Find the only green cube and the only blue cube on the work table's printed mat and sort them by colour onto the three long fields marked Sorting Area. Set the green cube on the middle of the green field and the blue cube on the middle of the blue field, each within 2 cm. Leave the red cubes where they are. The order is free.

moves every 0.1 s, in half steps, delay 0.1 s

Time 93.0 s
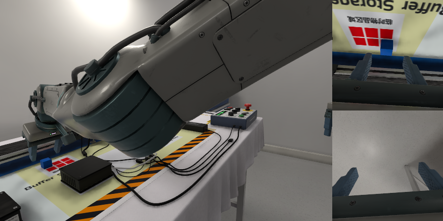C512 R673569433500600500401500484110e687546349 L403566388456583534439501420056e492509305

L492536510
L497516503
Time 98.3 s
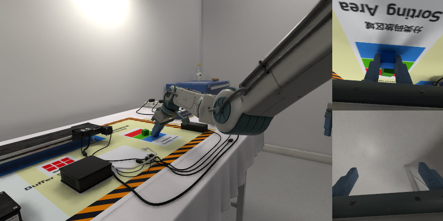C512 R673569433500600500401500484110e687546349 L485571454454583533442500419024e540524350

hold
L501498497
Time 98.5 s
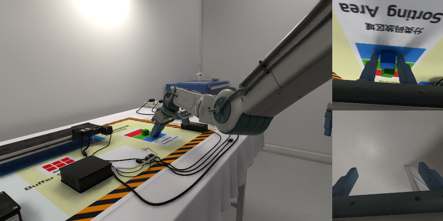C512 R673569433500600500401500484110e687546349 L485571454454583533442500419039e540524350

hold
hold
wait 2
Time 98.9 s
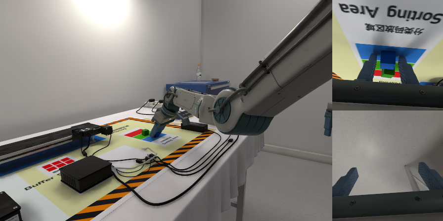C512 R673569433500600500401500484110e687546349 L485571454454583533442500419039e540524350

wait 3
L507470492500500500531
L512440488
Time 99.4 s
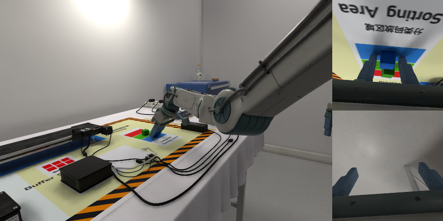C512 R673569433500600500401500484110e687546349 L485571454454583533442500419039e540524349

L507406492
L496388502
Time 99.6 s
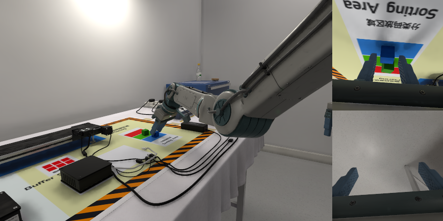C512 R673569433500600500401500484110e687546349 L486564453454583533442500419039e540525348

L488392508
L486410509
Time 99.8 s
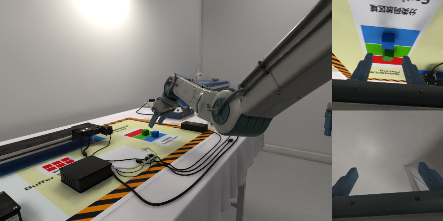C512 R673569433500600500401500484110e687546349 L485555453454583533442500419070e538523350

L490442507
hold
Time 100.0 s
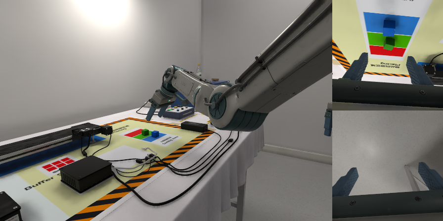C512 R673569433500600500401500484110e687546349 L484551454454583533442500419070e538522351

hold
hold
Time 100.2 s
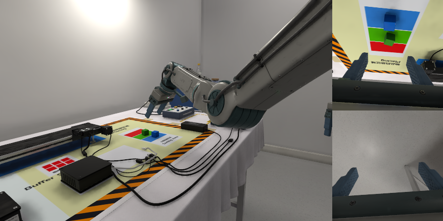C512 R673569433500600500401500484110e687546349 L484549455454583533442500419070e537520352

hold
L501496497
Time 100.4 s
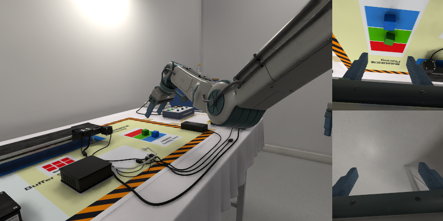C512 R673569433500600500401500484110e687546349 L484549455454583533442500419070e537520352

hold
hold
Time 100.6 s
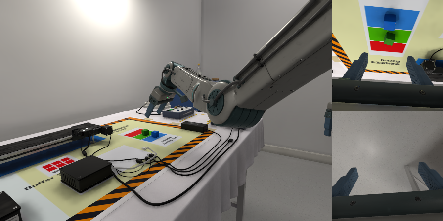C512 R673569433500600500401500484110e687546349 L483548455454583533442500419070e537520352

hold
hold
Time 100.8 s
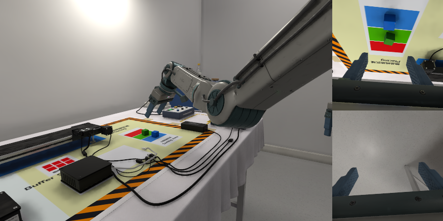C512 R673569433500600500401500484110e687546349 L483548454454583533442500419070e537520352

hold
hold
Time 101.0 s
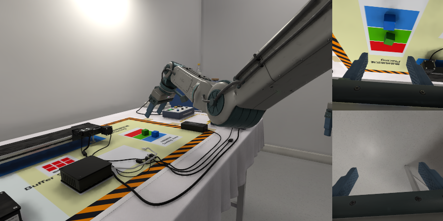C512 R673569433500600500401500484110e687546349 L483548454454583533442500419070e537520352

done
